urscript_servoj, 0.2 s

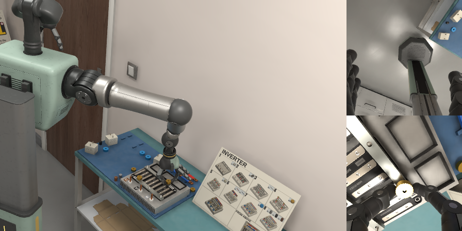R joints 22 93 -63 110 -49 -16 159, 305 -538 87, 4 -9 -99, 57 -82 10, 21, tips 0 -20 145, 23 103 129, 0 18 146, -23 101 131. L joints 150 37 -120 113 -84 46 -114, 438 209 547, 0 0 -100, 0 -100 0, 126, tips 0 76 145, 23 -74 147, 0 -74 147, -23 -74 147. Torso joints 919. Base. Camera -1084 -878 1239, 84 22 -49, 33 -93 14
servoj([0.3888, 1.6219, -1.1080, 1.9230, -0.8475, -0.2845, 2.7741]) # right
rq_move(213) # right
set_thumb([0.000, -0.020, 0.145]) # right
set_index([0.023, 0.103, 0.129]) # right
set_middle([0.000, 0.018, 0.146]) # right
set_ring([-0.023, 0.101, 0.131]) # right
servoj([2.6257, 0.6453, -2.0874, 1.9671, -1.4642, 0.8077, -1.9975]) # left
rq_move(0) # left
set_thumb([0.000, 0.076, 0.145]) # left
set_index([0.023, -0.074, 0.147]) # left
set_middle([0.000, -0.074, 0.147]) # left
set_ring([-0.023, -0.074, 0.147]) # left
set_torso([0.919])
set_base([0.000, 0.000, 0.0000])

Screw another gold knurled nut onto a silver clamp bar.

servoj([0.3903, 1.6219, -1.1063, 1.9247, -0.8477, -0.2855, 2.7718]) # right
rq_move(214) # right
set_thumb([0.000, -0.021, 0.143]) # right
set_middle([0.000, 0.017, 0.145]) # right
set_ring([-0.023, 0.103, 0.128]) # right
servoj([2.6262, 0.6466, -2.0876, 1.9680, -1.4644, 0.8075, -1.9977]) # left
set_base([0.000, 0.000, -0.0001])
